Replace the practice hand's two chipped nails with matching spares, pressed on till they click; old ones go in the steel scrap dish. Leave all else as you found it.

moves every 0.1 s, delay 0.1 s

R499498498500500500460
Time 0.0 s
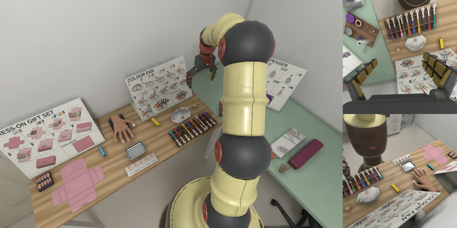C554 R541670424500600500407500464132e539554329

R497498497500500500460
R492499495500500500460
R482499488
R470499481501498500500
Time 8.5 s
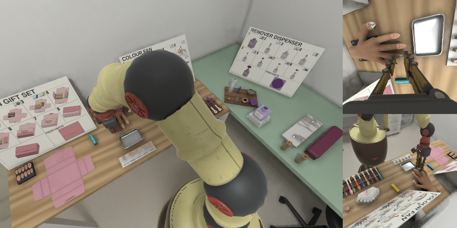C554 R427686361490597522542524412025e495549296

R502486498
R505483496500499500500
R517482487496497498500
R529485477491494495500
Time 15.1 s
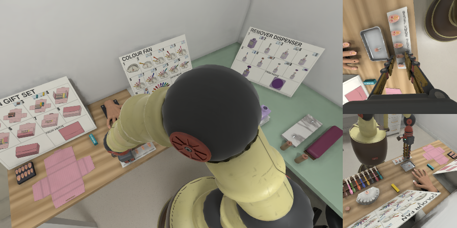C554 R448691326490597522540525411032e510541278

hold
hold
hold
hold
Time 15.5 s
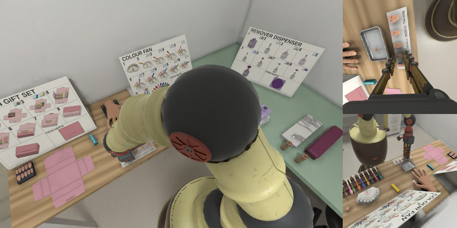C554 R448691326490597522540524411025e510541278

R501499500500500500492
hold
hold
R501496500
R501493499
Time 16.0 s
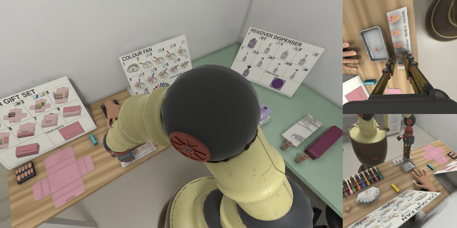C554 R448691326490597522540524411025e510541278

R501490499
R501486500
R499477504
R495469509
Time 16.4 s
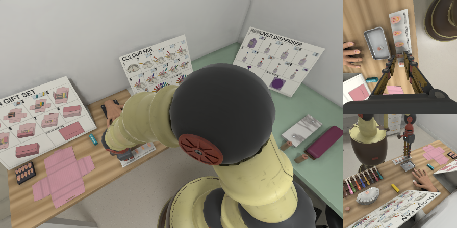C554 R448686326490597522540525412025e513540277

R486470523500499500500
R478477537
R473488545500499500500
R472495546
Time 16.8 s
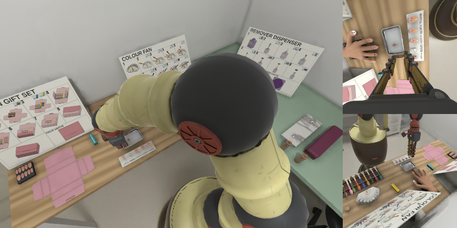C554 R440675339490597522541524412025e513538279

R474498544501499501500
R476499541
R482501532
R488504521
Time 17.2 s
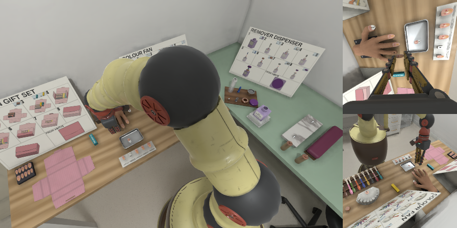C554 R429676357490597521542523412025e502543289

R495504509
R499503502
hold
hold
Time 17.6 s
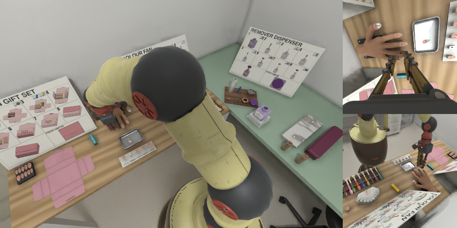C554 R427678361489597522542524412025e499546293

hold
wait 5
R501503499
R501508499
R501512500
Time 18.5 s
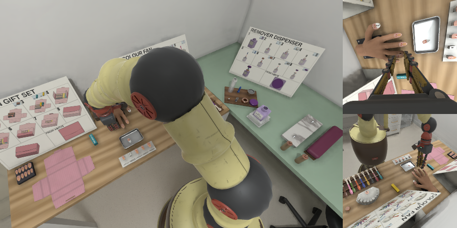C554 R427680361489597522542524412025e498546294

R501512500500499500500
R501509499
R501506499
R502503499
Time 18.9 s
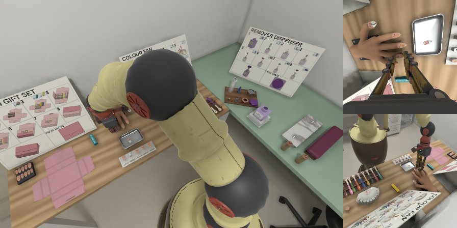C554 R426685361489597522542524413025e496548296

R502502499
hold
hold
hold
R501500500500500500514
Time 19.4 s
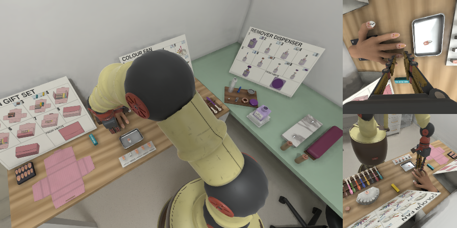C554 R426686361489597522542524413025e495549296

R501500500500500500507
hold
hold
hold
hold
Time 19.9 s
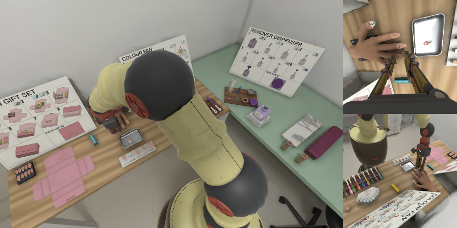C554 R426686361489597522542524413031e495549296

R501497499
R501494499
R502490499
R503488497
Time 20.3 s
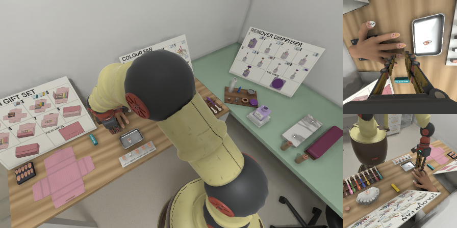C554 R426685361489597522542524413032e496549296

R504491495
R505497493
R505503494
R503506497
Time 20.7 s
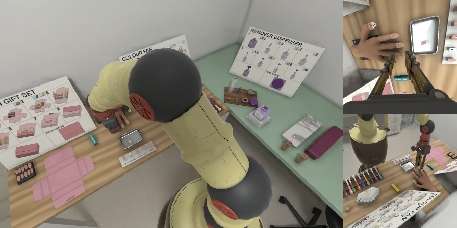C554 R428683359489597522542524413032e498547294

R502506499
R501505499
R501503499
hold
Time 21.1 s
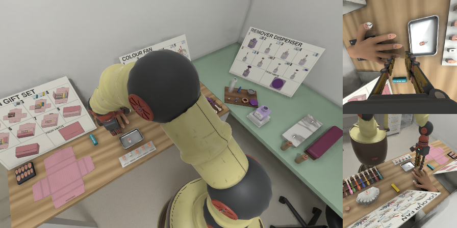C554 R428685358489597522542525413032e497548294

hold
hold
R502497499
R503491500
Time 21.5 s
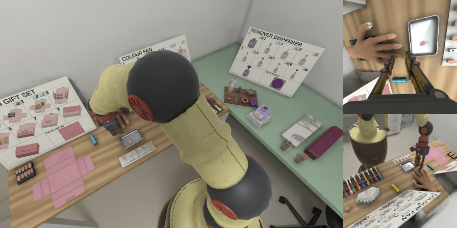C554 R428685359489597523542525413032e496548295

R506482510500499500500
R512476522500496500504
R518481536499492500500
R523489546499488500500
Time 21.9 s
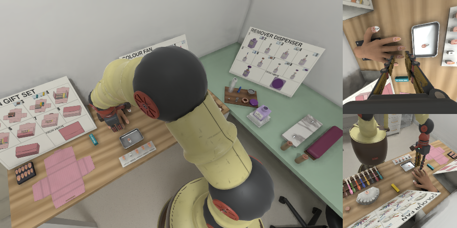C554 R431679363489597522545525414032e500546295

R524496550500487500500
R522499547501488500500
R517502535501492500500
R511503523
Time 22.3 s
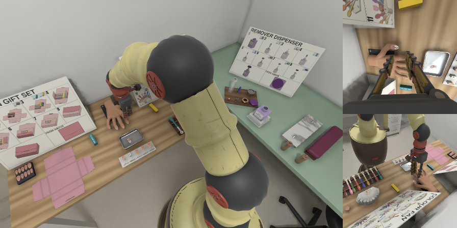C554 R440677383485597518559524423036e503548304

R506504512
R502503504
R501502500501500500500
hold
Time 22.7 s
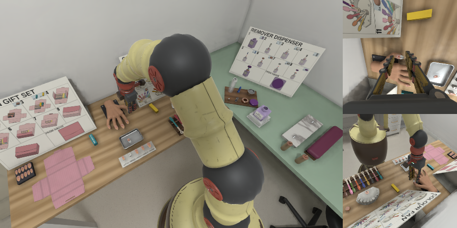C554 R443680390485597518561524425036e503550309

R501498499
hold
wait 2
R501503500
R500508500
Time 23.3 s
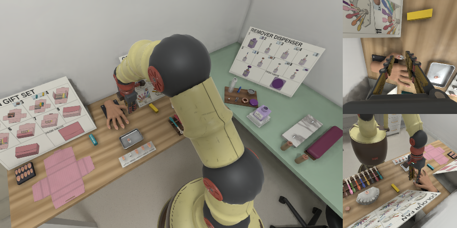C554 R442680390485597519561524425036e503550309

R499512501
R499512502
R500509501
R500504501
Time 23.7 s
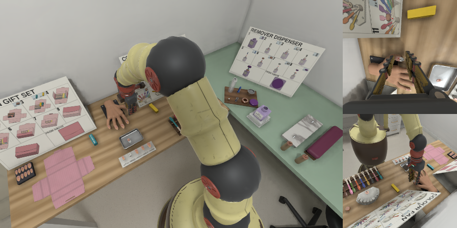C554 R442685391485597519562524425036e501552311

hold
hold
R501502499500500500485
hold
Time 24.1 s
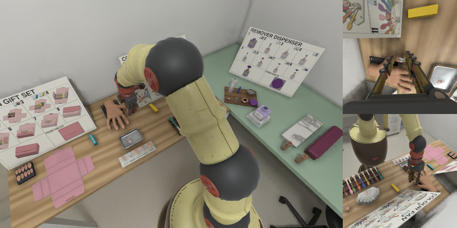C554 R441686391484597519561525425036e501553312

hold
hold
hold
hold
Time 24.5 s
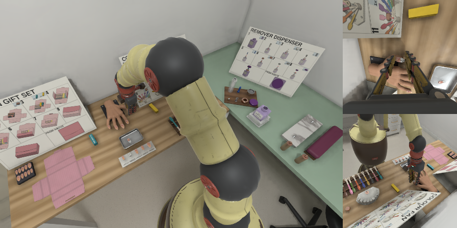C554 R441686391484597520561526425030e501553312

hold
hold
R502502499499500499492
hold
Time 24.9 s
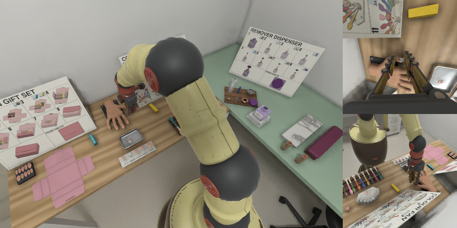C554 R441686391484597520561525425028e501553312

hold
hold
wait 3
R501500499
R501497499
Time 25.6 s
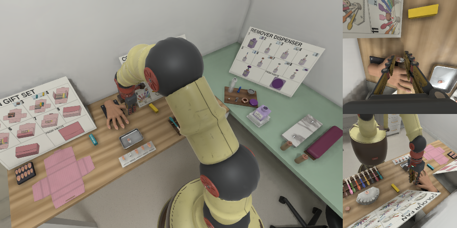C554 R441686391484597519561525425028e501553312

R501495499
R501491499
R502485496
R504481490
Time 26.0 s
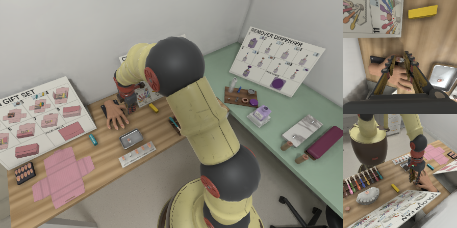C554 R441684391485597519562524425028e501552311

R508481474497501498500
R512485457494503496500
R515492447492505494500
R516498443490506493500
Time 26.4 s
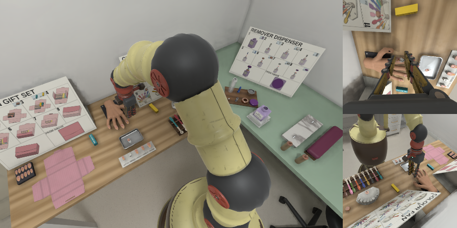C554 R445677377489598515560519422028e505547303

R515507445489505493500
R514515450490504494500
R510521466493503496500
R506522481496502498500
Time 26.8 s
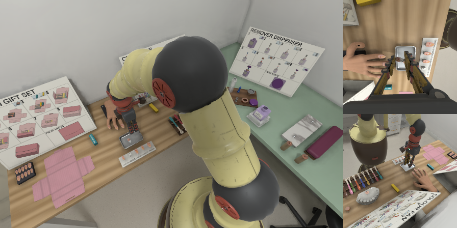C554 R450682356499600502555503417028e506544296

R503516493
R502508498
R502502499
hold
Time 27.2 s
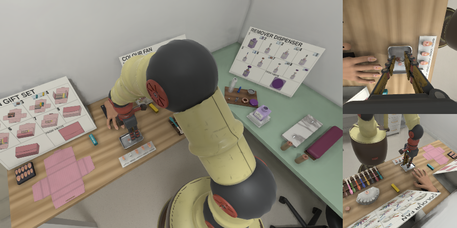C554 R451688353500600500554500416028e504546298

hold
hold
R502501501
R504503501
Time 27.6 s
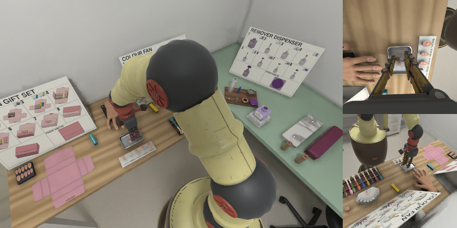C554 R451688353500600500554500416028e504546298

R504507500
R503509500
R502507500
R501503500501500500514
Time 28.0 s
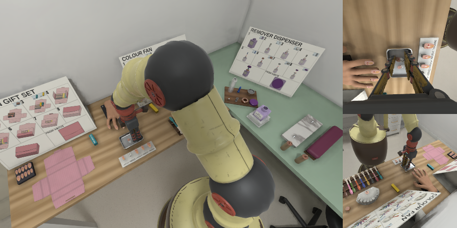C554 R452692353500600500554500416028e503547300

R501500499501500500507
R501499499500500500500
hold
hold
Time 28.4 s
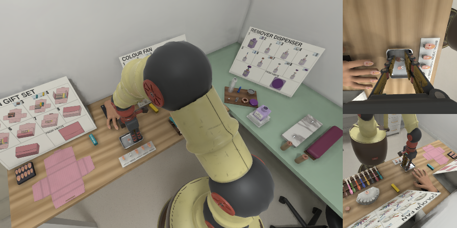C554 R452693353500600500554500416034e502548300

hold
hold
hold
hold
R502493499
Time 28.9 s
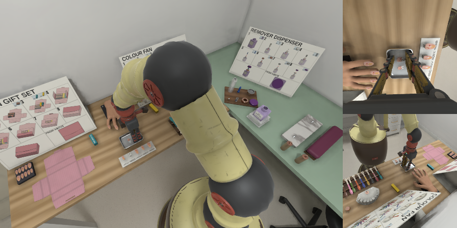C554 R452693353500600500554500416035e502548300

R502486499
R505474497501500501500
R510465493503499502500
R524466484507497505500
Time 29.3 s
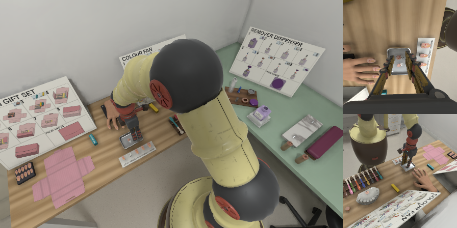C554 R454685352499600502554502416035e505545297

R537477475510495507500
R543491471511495508500
R540503473510496507500
R528514483506497504500
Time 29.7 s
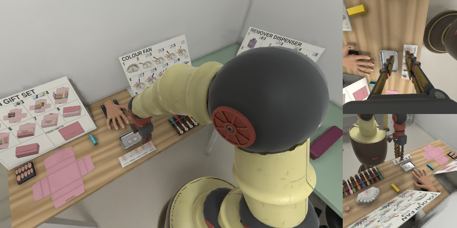C554 R468678343487598516558520421035e523536279

R514518493
R504514499
R501507500
hold
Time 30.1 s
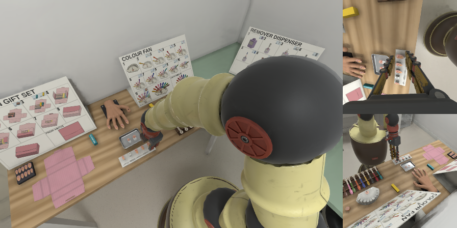C554 R473685339485597519560524423035e527537275

hold
hold
R501499500
hold
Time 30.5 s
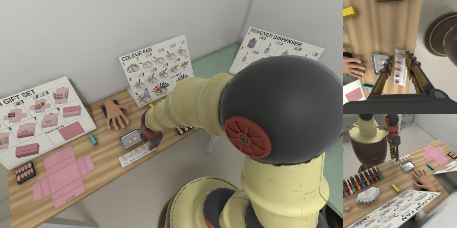C554 R473685339485597519559524423035e526537276

hold
hold
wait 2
R501502500
R500506501
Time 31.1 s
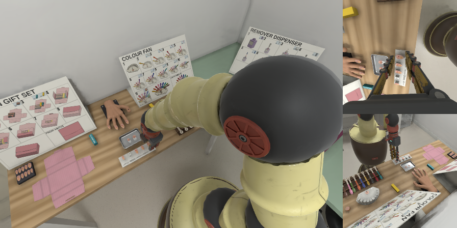C554 R473685339485597519559524423035e526537276

R499511502
R499513503
R500509501
R501504500
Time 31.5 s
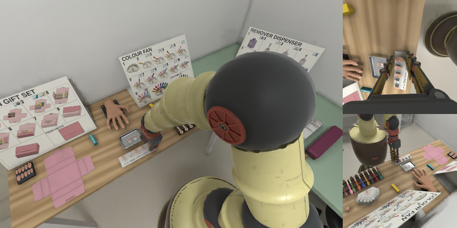C554 R473691340485597519560524423035e523539280

R501500500
hold
hold
R501498499501501500486
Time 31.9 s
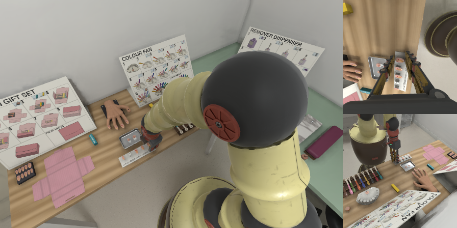C554 R473691341485597519560524423035e522539281

hold
R501498499500500500500
R501499500
R501499500
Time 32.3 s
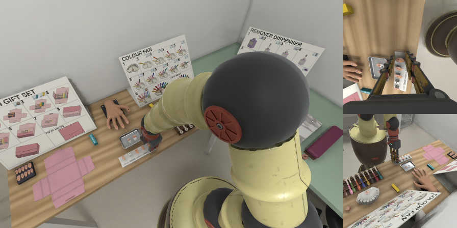C554 R472691341485597519559524423031e522539281

hold
hold
R501499499500500500492
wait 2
R501496500
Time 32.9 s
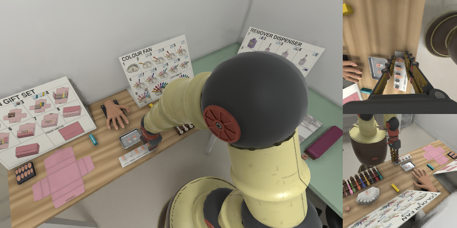C554 R472691341486597519559524423028e522539281

R501493500
R501488499
R501483500
R498473506
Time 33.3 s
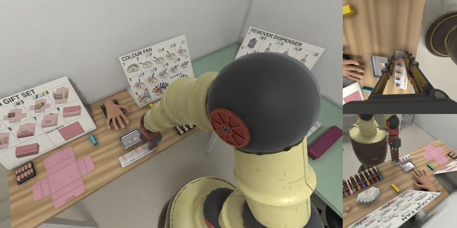C554 R473688341486597519559524423028e523538279

R493465513
R483468528500499500500
R475478541
R470489549500499500500
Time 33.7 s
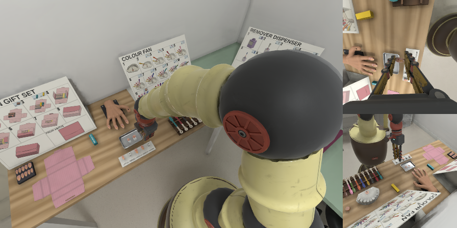C554 R467676350485597519560524424028e525536277

R469495551
R470498550501499501500
R471498549
R471498548501499501500
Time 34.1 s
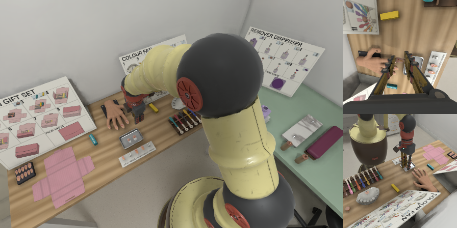C554 R454674371486597518561523424028e515540291

R472499545
R478502537
R485504525
R493503512
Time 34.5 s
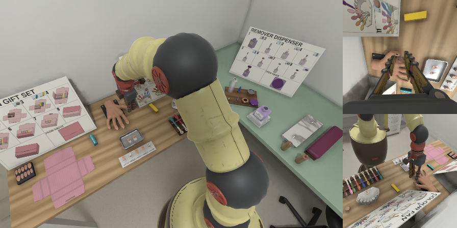C554 R443676389486597518562523425028e506548305

R499502503
hold
R502500499
hold
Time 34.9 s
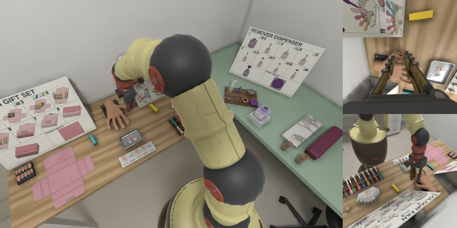C554 R442677391485597519561524425028e504550308

hold
hold
R501498499
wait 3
R501503499
R500509499
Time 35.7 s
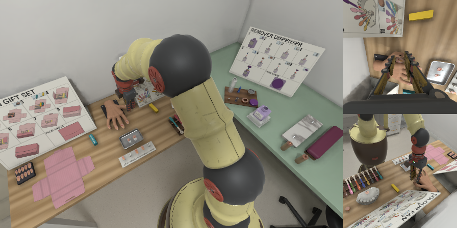C554 R442677391485597519561524425028e504550308

R500514500
R500516500
R501512499
R501506499
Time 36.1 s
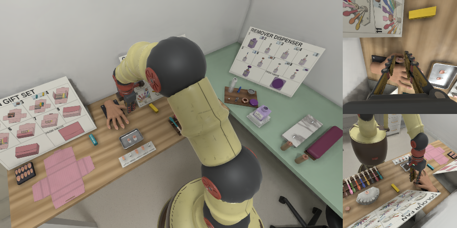C554 R441683391485597518561524425028e502552311

R501502499
R502502499
hold
hold
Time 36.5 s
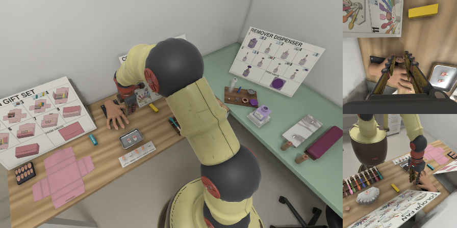C554 R441685391485597519561525425028e501553311

R501499499500500500500
R501496499
R501492499
R501487499
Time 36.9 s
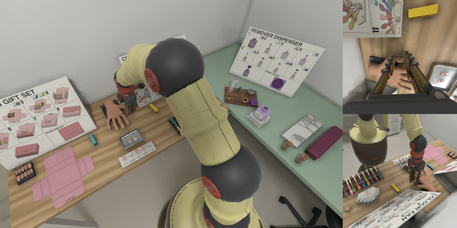C554 R441685391485597519561525425028e501553311

R502483499
R502480500
R502484500
R502491499
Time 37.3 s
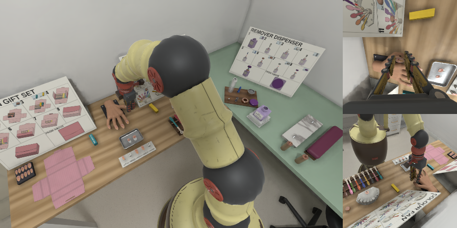C554 R441678391484597519561525425028e503550309

hold
R501498500
hold
hold
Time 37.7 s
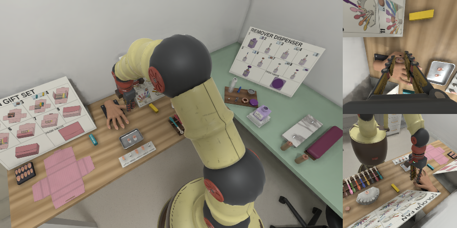C554 R441677391485597519561524425028e504550308

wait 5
R501503499
R501509500
R501514500
R501515500
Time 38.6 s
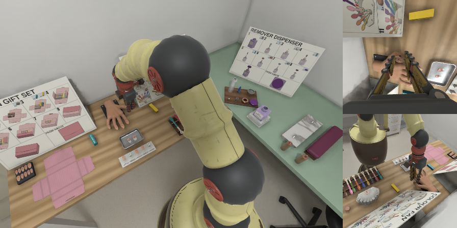C554 R441679391485597519561524425028e503551309

R501511499
R501506499
R502502499
R502502499
